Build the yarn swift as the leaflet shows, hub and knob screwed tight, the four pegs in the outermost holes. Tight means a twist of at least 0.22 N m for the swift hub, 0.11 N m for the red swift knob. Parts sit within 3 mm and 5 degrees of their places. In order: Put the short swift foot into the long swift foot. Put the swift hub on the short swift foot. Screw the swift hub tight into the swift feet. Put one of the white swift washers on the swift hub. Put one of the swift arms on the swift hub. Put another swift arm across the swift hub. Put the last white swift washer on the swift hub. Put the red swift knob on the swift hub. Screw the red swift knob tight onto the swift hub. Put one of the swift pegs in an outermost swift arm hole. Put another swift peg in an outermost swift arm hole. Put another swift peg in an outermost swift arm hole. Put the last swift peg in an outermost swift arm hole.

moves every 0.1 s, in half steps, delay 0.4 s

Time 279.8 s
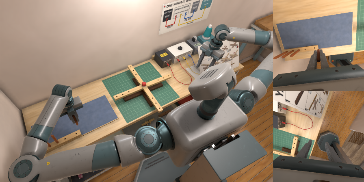C553 R610715459489599491564500423060e699651441 L417737376499600500586501550013e409672293

L616470577e504460634
L613478580e512462640
L613482582
L611488584
L614494584
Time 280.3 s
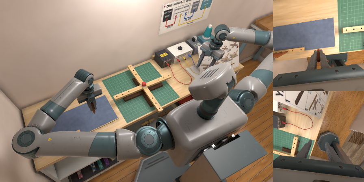C553 R610715459489599491564500423060e699651441 L443729393499600500586501550013e406665317

L616496582
L616498580e556482642
L614498581e562484636
L613502580e570484630
L614504581
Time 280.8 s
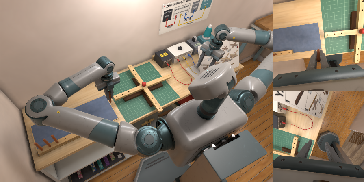C553 R610715459489599491564500423060e699651441 L466726410499600499586501550013e410658347

L614504581
L617502581
L616502580
L614502581
L610500585e604496596
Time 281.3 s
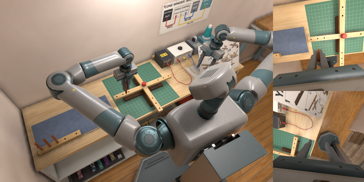C553 R610715459489599491564500423060e699651441 L490726427499600499586501550013e423654376

L610498585
L610496585
L613496582
L613496582
L613498582
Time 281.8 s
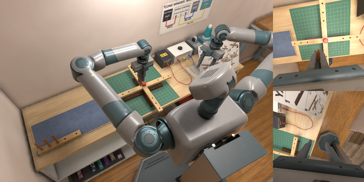C553 R610715459489599491564500423060e699651441 L513727445500600499586501550013e443654399

L611500581e624512557
L609510578e627516551
L603520575e626524544
L597530570e626530539
L589538564
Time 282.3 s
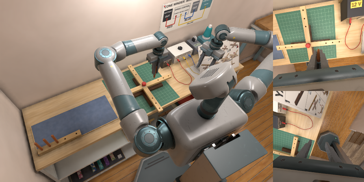C553 R610715459489599491564500423060e699651441 L536727463500600499586501550013e467654415

L566546547
L541550527
L517544511
L504534501
L500518497
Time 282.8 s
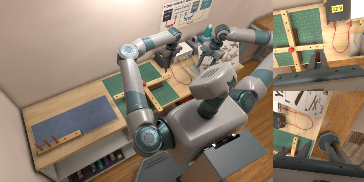C553 R610715459489599491564500423060e699651441 L558731478500600499586501550013e493659424

hold
hold
hold
hold
hold
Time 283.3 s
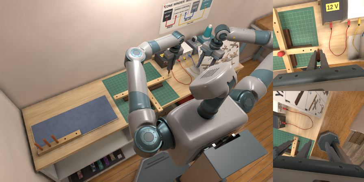C553 R610715459489599491564500423060e699651441 L563740482500600500586500550013e499665426

hold
hold
L496498496
L494498494
hold
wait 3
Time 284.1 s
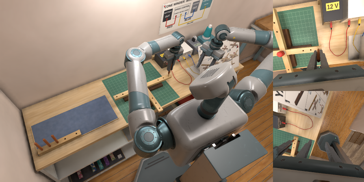C553 R610715459489599491564500423060e699651441 L563740482500600500586500550013e499665426

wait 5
L500500497
L501502496
L501506496
L503508494
L500508494
L500506494
hold
